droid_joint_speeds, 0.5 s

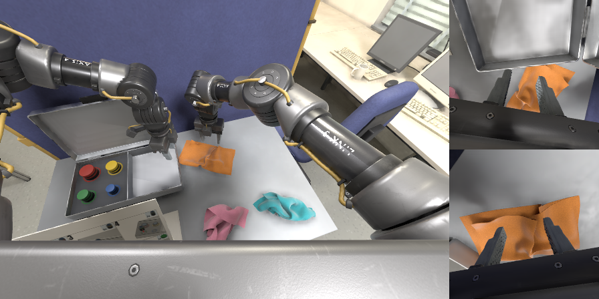R joints 87 -21 -125 42 -64 23 -10, 576 59 70, -1 0 -100, -19 -98 0, 60. L joints 100 27 -119 112 -64 -1 80, 473 205 131, 0 1 -100, 100 -5 0, 40. Torso joints 786. Base. Head 0 56. Camera 121 0 670, 56 0 -83, 0 -100 0

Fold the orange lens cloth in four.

[0.04, -0.06, -0.29, -0.06, 0.19, 0.26, 0.12, 0.45, 0.00, 0.00, 0.00, 0.00, 0.00, 0.00, 0.00, 0.64, 0.001, 0.000, 0.000, 0.000, 0.00, 0.00]
